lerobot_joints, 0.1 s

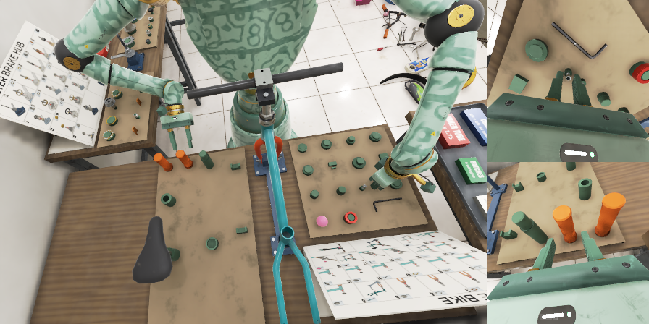R joints 41 70 -118 124 -27 -84 149, 291 -319 73, 82 1 -58, 1 -100 0, 50. L joints 84 37 -122 63 115 -57 66, 530 343 38, -1 0 -100, 43 -90 0, 20. Torso joints 321. Base. Camera 746 -36 787, -44 -7 -90, 10 99 -13
{"right_j1.pos": 41.2, "right_j2.pos": 70.3, "right_j3.pos": -117.8, "right_j4.pos": 124.3, "right_j5.pos": -26.8, "right_j6.pos": -83.7, "right_j7.pos": 148.7, "right_grip.pos": 46, "left_j1.pos": 83.5, "left_j2.pos": 37.4, "left_j3.pos": -122.0, "left_j4.pos": 62.9, "left_j5.pos": 114.6, "left_j6.pos": -57.4, "left_j7.pos": 65.9, "left_grip.pos": 18, "t1.pos": 321.5, "forward.pos": 0.0, "left.pos": 0.0, "turn_left.pos": 0.0}

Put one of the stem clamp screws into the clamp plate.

{"right_j1.pos": 41.2, "right_j2.pos": 70.3, "right_j3.pos": -117.8, "right_j4.pos": 124.3, "right_j5.pos": -26.8, "right_j6.pos": -83.7, "right_j7.pos": 148.7, "right_grip.pos": 46, "left_j1.pos": 83.3, "left_j2.pos": 37.3, "left_j3.pos": -122.0, "left_j4.pos": 62.7, "left_j5.pos": 114.3, "left_j6.pos": -57.0, "left_j7.pos": 66.0, "left_grip.pos": 18, "t1.pos": 321.5, "forward.pos": 0.0, "left.pos": 0.0, "turn_left.pos": 0.0}
